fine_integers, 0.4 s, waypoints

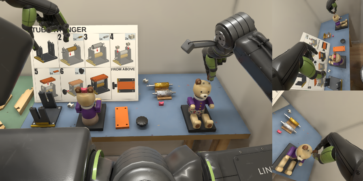R 422 -468 181, 1 -21 -98, 100 -1 1, 0, tips 16 36 124, 16 57 126, 7 45 63, -10 43 56, -22 42 51. L 389 2 321, 0 0 -100, -57 82 0, 43, tips 15 -7 124, 15 -86 125, 6 -43 74, -10 -41 65, -21 -39 60. Camera -109 -205 546, 78 -3 -62, -4 -100 0
42222,-46785,18084,21144,20941,-2108,0,1588,3602,12423,1591,5655,12588,652,4494,6262,-1000,4319,5597,-2201,4219,5077,38944,164,32074,-9405,29959,-71,4266,1504,-717,12433,1497,-8640,12541,620,-4326,7423,-974,-4069,6545,-2145,-3876,5960

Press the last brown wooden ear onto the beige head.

41953,-46855,17668,20876,20700,-1531,0,1800,5011,11925,1846,4179,12051,646,4511,6325,-1023,4264,5580,-2164,4221,5067,38931,132,32075,-9403,29961,-63,4293,1505,-657,12433,1499,-8705,12540,621,-4363,7393,-977,-4074,6550,-2104,-3925,5922
